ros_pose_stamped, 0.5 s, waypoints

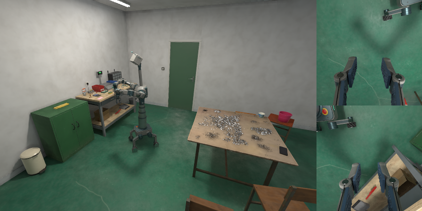R 432 -206 1043, 1 0 -100, 100 -7 1, 30. L 436 169 1041, 0 -2 -100, -95 30 -1, 43. Base. Camera 627 2477 1958, -33 -86 -39, -93 36 1
right_pose: {position: {x: 0.4324, y: -0.2056, z: 1.0430}, orientation: {x: 0.732, y: 0.682, z: 0.001, w: 0.003}}
right_gripper: {position: 0.0297}
left_pose: {position: {x: 0.4356, y: 0.1688, z: 1.0411}, orientation: {x: 0.590, y: -0.808, z: 0.009, w: 0.006}}
left_gripper: {position: 0.0426}
base: {forward: 0.0000, left: 0.0000, turn_left: 0.000}

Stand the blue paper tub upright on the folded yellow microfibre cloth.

right_pose: {position: {x: 0.4333, y: -0.2071, z: 1.0423}, orientation: {x: 0.731, y: 0.683, z: 0.000, w: 0.002}}
left_pose: {position: {x: 0.4365, y: 0.1674, z: 1.0409}, orientation: {x: 0.590, y: -0.808, z: 0.007, w: 0.008}}
base: {forward: -0.0915, left: -0.0459, turn_left: 0.089}
